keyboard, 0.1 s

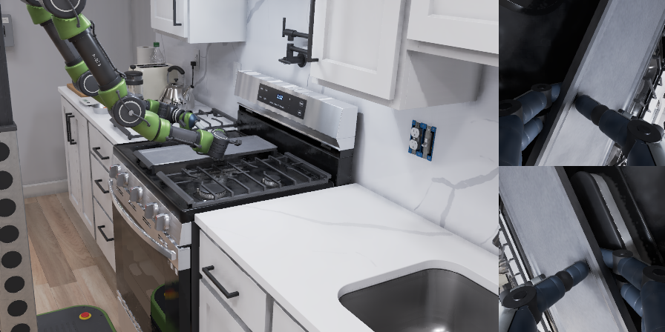R -93 681 2049, 1 68 74, 0 74 -68, 5, tips 0 -2 142, 12 19 147, -12 21 145. L -160 681 2169, 64 67 -37, 57 -74 -35, 5, tips 0 2 143, 12 -19 147, -12 -21 145. Base. Camera 725, 1 34 94, 100 -3 0

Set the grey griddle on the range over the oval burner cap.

R> f1 x1 thumb 0 -2 0 index 0 7 2 middle 0 4 1 L> x5
